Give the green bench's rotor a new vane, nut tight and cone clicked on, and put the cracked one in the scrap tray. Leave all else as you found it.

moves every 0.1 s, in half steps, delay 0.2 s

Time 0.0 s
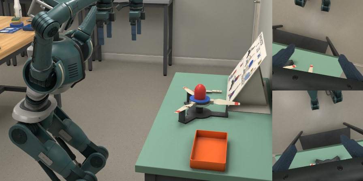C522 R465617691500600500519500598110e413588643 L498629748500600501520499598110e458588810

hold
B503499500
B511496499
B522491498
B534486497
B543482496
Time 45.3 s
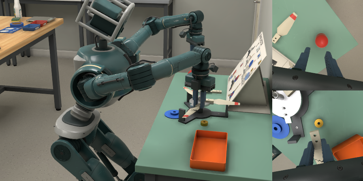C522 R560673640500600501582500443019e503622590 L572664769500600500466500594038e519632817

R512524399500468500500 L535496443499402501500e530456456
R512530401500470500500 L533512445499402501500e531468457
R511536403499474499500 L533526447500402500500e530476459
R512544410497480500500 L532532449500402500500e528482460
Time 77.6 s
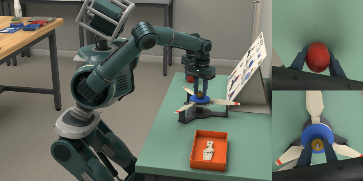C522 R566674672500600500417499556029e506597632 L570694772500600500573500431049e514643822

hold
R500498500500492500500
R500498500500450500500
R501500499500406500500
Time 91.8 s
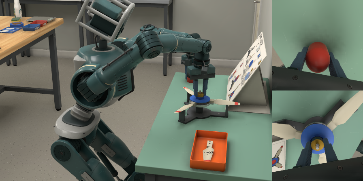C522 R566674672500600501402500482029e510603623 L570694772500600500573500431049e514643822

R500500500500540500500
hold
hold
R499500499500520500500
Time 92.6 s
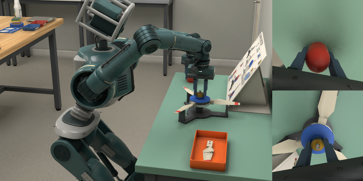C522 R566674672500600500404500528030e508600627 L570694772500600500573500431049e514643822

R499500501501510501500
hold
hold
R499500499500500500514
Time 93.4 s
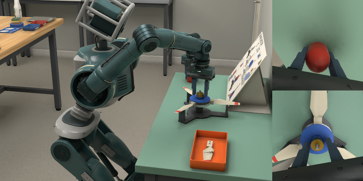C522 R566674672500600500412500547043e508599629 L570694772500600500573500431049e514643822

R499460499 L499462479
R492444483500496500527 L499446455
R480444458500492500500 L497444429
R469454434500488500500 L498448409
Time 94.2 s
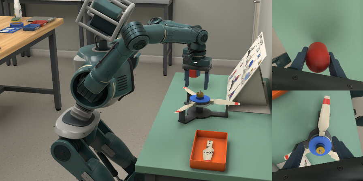C522 R560660659500600501408500539070e498593618 L569679752501600501573500431049e525631813

R454496403499482501500e456540399 L495468398
R456500402500484500500e454552401 L495470395
R456504402499486501500e449552413 L497472397
R459504412499488501500 L497474397
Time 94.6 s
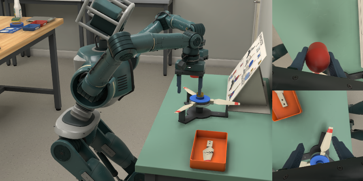C522 R549658636500600500403500526070e487597598 L568671727500600500573500431049e535619798

R467504429499490501500 L495476395
R479502454e474528469 L495478395
R491502478500498500500e491518484 L495482395
L498484395
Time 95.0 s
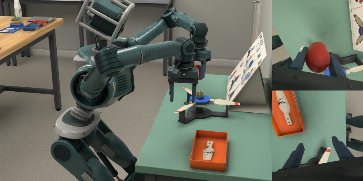C522 R542659620500600500402500518070e476607583 L567666708500600501573501431049e542612778

L497486394
L497496399
L496508414
L499518441
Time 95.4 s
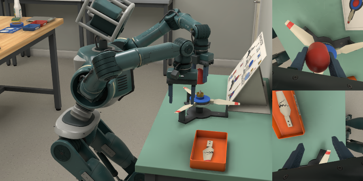C522 R541659618500600500402500517070e474609581 L566662682500600500573501431049e545609757

L500528470
L502536493
L501540501
L501540501
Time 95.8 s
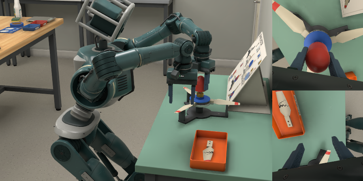C522 R541659617500600500402500517070e474609581 L565666671500600500573500431049e546611744

L500536500
L500526500
L500512500
L500506500
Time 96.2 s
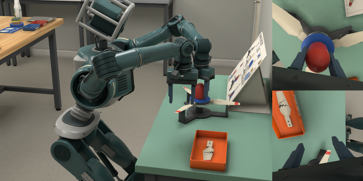C522 R541659618500600500402500517070e474609581 L565675671500600500573500431049e548614744

R500500500
hold
L500510500
L500514500
L500520500
L500526500
L500528500
L500528500
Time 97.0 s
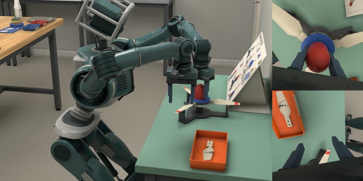C522 R540659618500600500402500517070e474609581 L565675671501600500573499431049e548615744

L500524500
L500514500
L500506500
L500498500
L500494500
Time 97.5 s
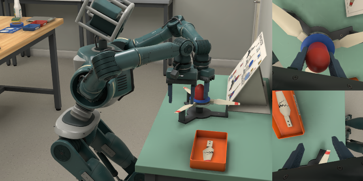C522 R540659618500600500402500517070e474609581 L565675671500600500573500431049e548615744

hold
hold
L500494500500500500514
hold
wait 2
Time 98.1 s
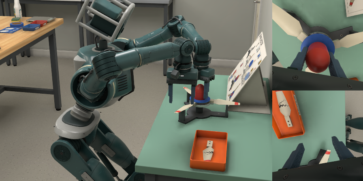C522 R540659618500600500402500517070e474609581 L565675671500600500573500431049e548615744

hold
hold
hold
hold
L499484501
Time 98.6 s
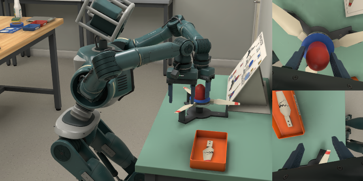C522 R540659618500600500402500517070e474609581 L566674671501600500573499431062e548614744

L499452501
L500424503
L500414506
L500422527501500501517
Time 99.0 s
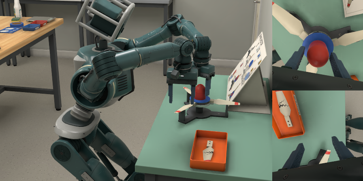C522 R540659618500600500402500517070e474609581 L565670671500600500573500431063e547613744

L502442561
L505462591e488480584
L504482608e488488601
L504496611500500500500
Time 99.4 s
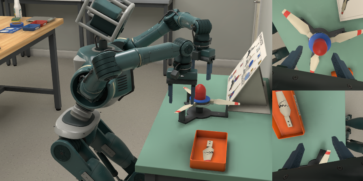C522 R540659617500600500402500517070e474609581 L566654678500600501573500431078e543607749

L506506612
L506510604
L504510586
L501508557
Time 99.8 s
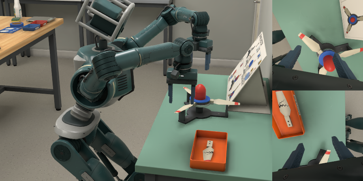C522 R540659618500600500402500517070e474609581 L567652698500600500573500431080e541607771

L501506524
L501502504
hold
hold
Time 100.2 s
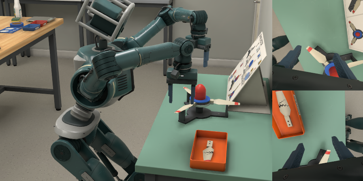C522 R540659618500600500402500517070e474609581 L567653714500600500573500431080e538610783

hold
hold
hold
hold
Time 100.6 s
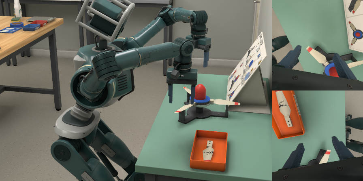C522 R540659618500600500402500517070e474609581 L567654714500600500573500431080e539610782

hold
hold
hold
hold
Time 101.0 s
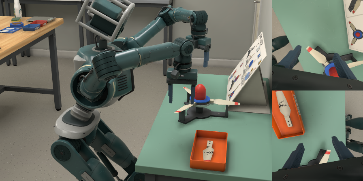C522 R540659618500600500402500517070e474609581 L568654714500600500573500431080e539610782

done
